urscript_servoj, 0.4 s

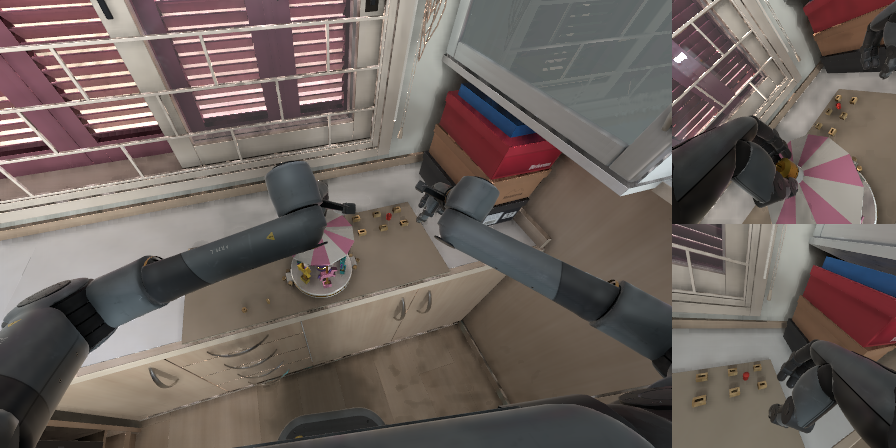R joints 12 61 -33 113 21 -61 90, 582 -297 185, 17 26 -95, 84 -54 0, 34, tips 16 22 124, 26 72 125, 6 72 124, -13 40 66. L joints 45 34 -60 115 23 -85 65, 536 -16 246, 0 1 -100, -98 21 0, 26, tips 16 -25 123, 25 -68 125, 6 -67 125, -13 -40 58. Torso joints 732. Base. Camera 126 -8 731, 63 -7 -78, -12 -99 0
servoj([0.2015, 1.0642, -0.5796, 1.9797, 0.3680, -1.0600, 1.5668]) # right
rq_move(166) # right
set_thumb([0.016, 0.022, 0.124]) # right
set_index([0.026, 0.072, 0.125]) # right
set_middle([0.006, 0.072, 0.124]) # right
set_ring([-0.013, 0.040, 0.066]) # right
servoj([0.7921, 0.5884, -1.0492, 1.9994, 0.4050, -1.4750, 1.1400]) # left
rq_move(187) # left
set_thumb([0.016, -0.025, 0.123]) # left
set_index([0.025, -0.068, 0.125]) # left
set_middle([0.006, -0.067, 0.125]) # left
set_ring([-0.013, -0.040, 0.058]) # left
set_torso([0.732])
set_base([0.000, 0.000, 0.0000])

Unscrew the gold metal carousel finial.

rq_move(164) # right
servoj([0.8919, 0.7876, -1.0084, 1.9546, 1.0803, -1.0248, 0.1499]) # left
rq_move(160) # left
set_thumb([0.017, -0.020, 0.123]) # left
set_index([0.026, -0.074, 0.125]) # left
set_middle([0.006, -0.074, 0.124]) # left
set_ring([-0.013, -0.040, 0.066]) # left
set_base([0.000, 0.000, -0.0003])
